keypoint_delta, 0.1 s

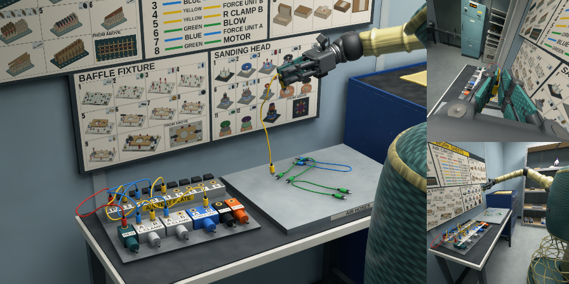R 198 553 1704, -88 24 -41, -42 0 91, 13. Base. Camera 931, -1 41 91, 100 2 0

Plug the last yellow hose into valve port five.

R460512482490481510501481488 B500500500
